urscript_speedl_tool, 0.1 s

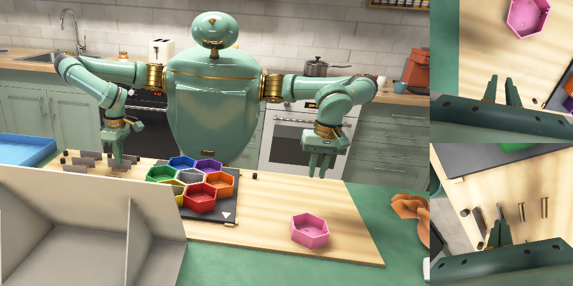R -285 479 855, 1 100 0, -12 0 -99, 2. L 313 414 723, 0 100 0, -99 0 12, 18. Base. Camera 531, 3 42 91, 100 -6 0

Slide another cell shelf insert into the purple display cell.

speedl(in_tool([0.081, -0.003, -0.104, 0.00, 0.00, 0.00]), a=5) # right
rq_move(255) # right
speedl(in_tool([0.000, 0.000, 0.000, 0.00, 0.00, 0.00]), a=5) # left
rq_move(213) # left
set_base([0.000, 0.000, 0.00])
